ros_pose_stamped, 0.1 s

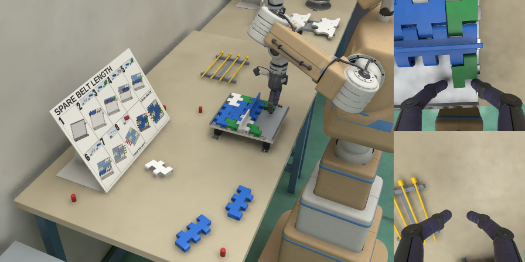R 441 -309 1002, 0 0 -100, -98 18 0, 24, tips 0 -21 146, 0 20 146. L 307 1 929, 0 0 -100, 5 -100 0, 38, tips 0 27 146, 0 -27 147. Base. Camera -63 1286 1830, 37 -70 -61, -88 -47 0
right_pose: {position: {x: 0.4406, y: -0.3094, z: 1.0018}, orientation: {x: 0.641, y: -0.767, z: -0.003, w: 0.000}}
right_gripper: {position: 0.0238}
right_thumb: {thumb_x: 0.0000, thumb_y: -0.0207, thumb_z: 0.1461}
right_index: {index_x: 0.0000, index_y: 0.0198, index_z: 0.1463}
left_pose: {position: {x: 0.3071, y: 0.0005, z: 0.9287}, orientation: {x: -1.000, y: -0.027, z: 0.001, w: 0.001}}
left_gripper: {position: 0.0376}
left_thumb: {thumb_x: 0.0000, thumb_y: 0.0271, thumb_z: 0.1463}
left_index: {index_x: 0.0000, index_y: -0.0271, index_z: 0.1468}
base: {forward: 0.0000, left: 0.0000, turn_left: 0.000}

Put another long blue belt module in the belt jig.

right_pose: {position: {x: 0.4407, y: -0.3093, z: 1.0018}, orientation: {x: 0.641, y: -0.767, z: -0.002, w: 0.001}}
right_gripper: {position: 0.0240}
right_thumb: {thumb_x: 0.0000, thumb_y: -0.0205, thumb_z: 0.1463}
right_index: {index_x: 0.0000, index_y: 0.0201, index_z: 0.1464}
left_pose: {position: {x: 0.3066, y: 0.0008, z: 0.9345}, orientation: {x: -1.000, y: -0.027, z: 0.001, w: 0.001}}
left_gripper: {position: 0.0335}
left_thumb: {thumb_x: 0.0000, thumb_y: 0.0249, thumb_z: 0.1463}
left_index: {index_x: 0.0000, index_y: -0.0256, index_z: 0.1467}
